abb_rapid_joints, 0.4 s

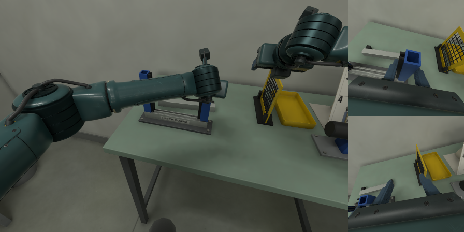R joints 106 60 -94 114 -130 80 76, 564 -306 268, 76 -25 -60, -31 -95 0, 70. L joints 85 -3 -88 74 -144 66 69, 606 -145 172, 77 -25 -59, -32 -95 -1, 40. Torso joints 390. Base. Camera 114 -5 478, 76 -4 -64, -6 -100 0
T_ROB_R: MoveAbsJ [105.8,59.8,-94.3,114.4,-130.2,79.5,75.5], vmax, fine, tool0;
T_ROB_R: g_MoveTo 69.8;
T_ROB_L: MoveAbsJ [85.4,-2.6,-87.9,74.4,-144.5,65.9,69.1], vmax, fine, tool0;
T_ROB_L: g_MoveTo 39.8;
Set_torso [390.2];
Set_base [0.0,0.0,0.0];

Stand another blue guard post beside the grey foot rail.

T_ROB_R: MoveAbsJ [105.8,59.8,-94.3,114.3,-130.2,79.5,75.5], vmax, fine, tool0;
T_ROB_L: MoveAbsJ [84.6,-2.6,-88.4,74.4,-145.3,65.5,69.5], vmax, fine, tool0;
T_ROB_L: g_MoveTo 29.9;
Set_base [0.1,-0.2,0.0];
